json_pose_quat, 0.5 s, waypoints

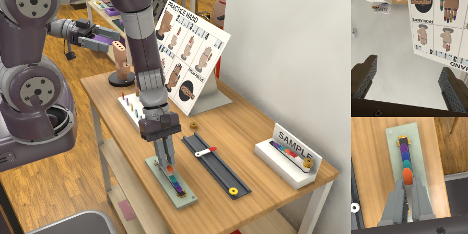R 326 -243 61, -1 -39 -92, -100 0 1, 13. L 342 184 227, 74 -64 -18, 65 76 -3, 94. Base. Camera 44 -811 668, 38 71 -59, 88 -47 0
{"right": {"position": [0.326, -0.243, 0.061], "rotation": [0.142, 0.692, -0.694, 0.138], "gripper": 0.013}, "left": {"position": [0.342, 0.184, 0.227], "rotation": [0.594, 0.257, 0.725, -0.234], "gripper": 0.094}, "base": [0.000, 0.000, 0.000]}

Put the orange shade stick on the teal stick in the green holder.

{"right": {"position": [0.326, -0.243, 0.058], "rotation": [0.141, 0.692, -0.694, 0.138], "gripper": 0.006}, "left": {"position": [0.341, 0.184, 0.227], "rotation": [0.595, 0.257, 0.725, -0.233]}}
